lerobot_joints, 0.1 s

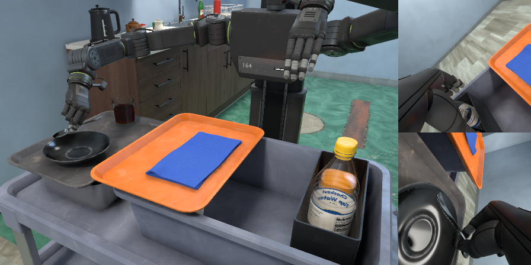R joints 77 53 -74 69 93 -45 -63, 687 -342 936, 48 -25 -84, 47 88 0, 0, tips 12 36 104, 14 44 105, 5 37 55, -8 35 49, -18 35 45. L joints 120 49 -95 104 83 -81 55, 544 190 1130, 0 0 -100, -100 0 0, 81, tips 13 10 103, 18 -89 104, 3 -90 105, -11 -90 102, -24 -88 86. Torso joints 665. Camera 1193 319 1291, -79 -43 -43, -48 88 0
{"right_j1.pos": 77.2, "right_j2.pos": 52.5, "right_j3.pos": -74.5, "right_j4.pos": 69.0, "right_j5.pos": 92.8, "right_j6.pos": -45.3, "right_j7.pos": -62.8, "right_grip.pos": 0, "right_thumb_x.pos": 12.1, "right_thumb_y.pos": 35.7, "right_thumb_z.pos": 104.0, "right_index_x.pos": 14.0, "right_index_y.pos": 43.8, "right_index_z.pos": 105.0, "right_middle_x.pos": 5.3, "right_middle_y.pos": 36.9, "right_middle_z.pos": 55.3, "right_ring_x.pos": -8.1, "right_ring_y.pos": 35.0, "right_ring_z.pos": 49.4, "right_little_x.pos": -18.0, "right_little_y.pos": 34.6, "right_little_z.pos": 44.8, "left_j1.pos": 119.8, "left_j2.pos": 49.0, "left_j3.pos": -94.8, "left_j4.pos": 103.5, "left_j5.pos": 83.0, "left_j6.pos": -81.2, "left_j7.pos": 55.2, "left_grip.pos": 100, "left_thumb_x.pos": 12.6, "left_thumb_y.pos": 10.3, "left_thumb_z.pos": 103.3, "left_index_x.pos": 17.7, "left_index_y.pos": -89.0, "left_index_z.pos": 104.3, "left_middle_x.pos": 3.3, "left_middle_y.pos": -89.5, "left_middle_z.pos": 105.2, "left_ring_x.pos": -10.6, "left_ring_y.pos": -90.1, "left_ring_z.pos": 102.1, "left_little_x.pos": -23.7, "left_little_y.pos": -87.9, "left_little_z.pos": 85.7, "t1.pos": 665.0}

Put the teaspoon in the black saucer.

{"right_j1.pos": 73.4, "right_j2.pos": 52.0, "right_j3.pos": -74.3, "right_j4.pos": 67.6, "right_j5.pos": 92.9, "right_j6.pos": -41.5, "right_j7.pos": -64.9, "right_grip.pos": 0, "right_thumb_x.pos": 13.2, "right_thumb_y.pos": 39.9, "right_thumb_z.pos": 102.7, "right_index_x.pos": 15.0, "right_index_y.pos": 39.0, "right_index_z.pos": 103.6, "right_middle_x.pos": 5.3, "right_middle_y.pos": 36.8, "right_middle_z.pos": 54.3, "right_ring_x.pos": -8.1, "right_ring_y.pos": 35.1, "right_ring_z.pos": 49.1, "right_little_x.pos": -17.8, "right_little_y.pos": 34.8, "right_little_z.pos": 44.6, "left_j1.pos": 119.8, "left_j2.pos": 49.0, "left_j3.pos": -94.7, "left_j4.pos": 103.5, "left_j5.pos": 83.0, "left_j6.pos": -81.2, "left_j7.pos": 55.2, "left_grip.pos": 100, "left_thumb_x.pos": 12.6, "left_thumb_y.pos": 10.3, "left_thumb_z.pos": 103.3, "left_index_x.pos": 17.7, "left_index_y.pos": -89.0, "left_index_z.pos": 104.3, "left_middle_x.pos": 3.3, "left_middle_y.pos": -89.5, "left_middle_z.pos": 105.2, "left_ring_x.pos": -10.6, "left_ring_y.pos": -90.1, "left_ring_z.pos": 102.1, "left_little_x.pos": -23.7, "left_little_y.pos": -87.9, "left_little_z.pos": 85.7, "t1.pos": 665.0}
